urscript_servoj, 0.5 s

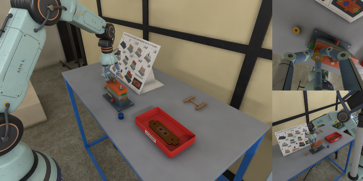R joints -37 31 85 -3 59 126, 444 333 124, -1 1 -100, 3 -100 -1, 22, tips 0 -19 145, 17 5 144, -16 12 145. Torso joints 307. Base. Camera 202 -495 568, 36 76 -53, 89 -45 -4
servoj([-0.6376, 0.5422, 1.4888, -0.0488, 1.0304, 2.2053])
rq_move(216)
set_thumb([0.000, -0.019, 0.145])
set_index([0.017, 0.005, 0.144])
set_middle([-0.016, 0.012, 0.145])
set_torso([0.307])
set_base([0.000, 0.000, 0.0000])

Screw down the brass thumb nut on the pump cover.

servoj([-0.6344, 0.5365, 1.4925, -0.0533, 1.0332, 2.4318])
rq_move(243)
set_thumb([0.002, -0.002, 0.136])
set_index([-0.012, 0.002, 0.127])
set_middle([0.003, -0.004, 0.133])
set_base([0.000, 0.000, 0.0002])
